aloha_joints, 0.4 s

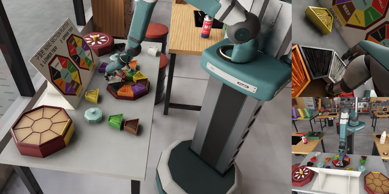R joints 65 58 107 -21 -22, 292 -483 39, -20 -10 -97, 68 -73 -7, 46, tips 15 5 124, 15 88 126, 7 44 74. Torso joints 737. Base. Camera 851 331 793, -52 -54 -67, -74 67 3
[1.127, 1.017, 1.875, -0.361, -0.381, 0.48, 0.015, 0.005, 0.124, 0.015, 0.088, 0.126, 0.007, 0.044, 0.074, 0.737, 0.000, 0.000, 0.000]

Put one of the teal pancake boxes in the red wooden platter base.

[1.191, 0.934, 1.842, -0.249, -0.312, 0.39, 0.015, 0.014, 0.124, 0.015, 0.081, 0.126, 0.007, 0.044, 0.075, 0.737, 0.000, 0.000, 0.000]
